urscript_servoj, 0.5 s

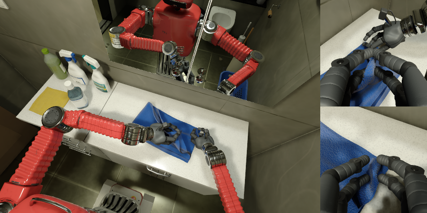R joints 79 71 -70 104 -102 44 -85, 653 -346 40, 69 33 -64, 47 -88 5, 10, tips 18 -13 146, 18 13 147, -18 14 146, -18 -14 147. L joints 106 8 -82 97 -116 52 -46, 548 -224 181, 46 -69 -56, -83 -56 0, 0, tips 18 4 147, 18 -6 148, -18 -9 148, -18 7 148. Torso joints 314. Camera 257 -206 922, 48 11 -87, 32 -95 5
servoj([1.3860, 1.2416, -1.2153, 1.8130, -1.7776, 0.7685, -1.4866]) # right
rq_move(235) # right
set_thumb([0.018, -0.013, 0.146]) # right
set_index([0.018, 0.013, 0.147]) # right
set_middle([-0.018, 0.014, 0.146]) # right
set_ring([-0.018, -0.014, 0.147]) # right
servoj([1.8580, 0.1424, -1.4351, 1.6933, -2.0318, 0.9152, -0.8010]) # left
rq_move(255) # left
set_thumb([0.018, 0.004, 0.147]) # left
set_index([0.018, -0.006, 0.148]) # left
set_middle([-0.018, -0.009, 0.148]) # left
set_ring([-0.018, 0.007, 0.148]) # left
set_torso([0.314])

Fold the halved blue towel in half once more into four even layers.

servoj([1.3912, 1.2412, -1.2091, 1.7930, -1.7533, 0.7749, -1.5154]) # right
rq_move(209) # right
set_thumb([0.018, -0.020, 0.146]) # right
set_index([0.018, 0.021, 0.146]) # right
set_middle([-0.018, 0.020, 0.146]) # right
set_ring([-0.018, -0.020, 0.147]) # right
set_thumb([0.019, -0.022, 0.131]) # left
set_index([0.018, 0.034, 0.119]) # left
set_middle([-0.018, 0.032, 0.120]) # left
set_ring([-0.018, -0.031, 0.121]) # left
